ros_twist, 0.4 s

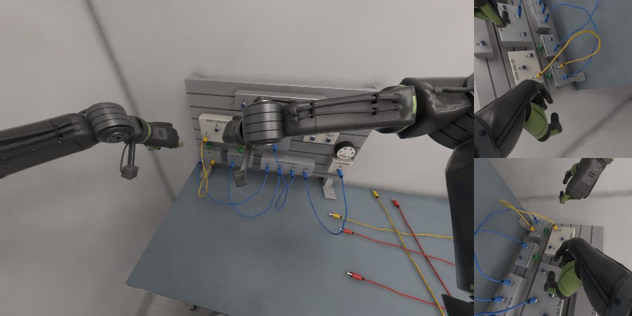R 505 -26 1163, 59 -40 -70, 51 86 -6, 12, tips 17 28 107, 17 67 108, 7 43 74, -10 41 66, -21 40 59. L 543 249 1125, 57 45 -69, -43 88 22, 11, tips 17 -29 107, 18 -65 108, 7 -44 74, -10 -40 66, -22 -39 59. Base. Head 0 40. Camera 108 2 1446, 76 0 -65, 0 -100 0

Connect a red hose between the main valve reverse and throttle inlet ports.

right_twist: {linear: {x: -0.067, y: -0.174, z: -0.008}, angular: {x: 0.05, y: -0.03, z: -0.42}}
right_gripper: {position: 0.013}
right_thumb: {thumb_x: 0.000, thumb_y: 0.000, thumb_z: 0.000}
right_index: {index_x: 0.000, index_y: 0.000, index_z: 0.000}
right_middle: {middle_x: 0.000, middle_y: 0.000, middle_z: 0.000}
right_ring: {ring_x: 0.000, ring_y: 0.000, ring_z: 0.000}
right_little: {little_x: 0.000, little_y: 0.000, little_z: 0.000}
left_twist: {linear: {x: -0.102, y: -0.069, z: 0.038}, angular: {x: -0.17, y: -0.14, z: 0.48}}
left_gripper: {position: 0.011}
left_thumb: {thumb_x: 0.000, thumb_y: 0.000, thumb_z: 0.000}
left_index: {index_x: 0.000, index_y: 0.000, index_z: 0.000}
left_middle: {middle_x: 0.000, middle_y: 0.000, middle_z: 0.000}
left_ring: {ring_x: 0.000, ring_y: 0.000, ring_z: 0.000}
left_little: {little_x: 0.000, little_y: 0.000, little_z: 0.000}
cmd_vel: {linear: {x: 0.000, y: 0.000}, angular: {z: 0.000}}
head: {pan: 0.00, tilt: 0.00}
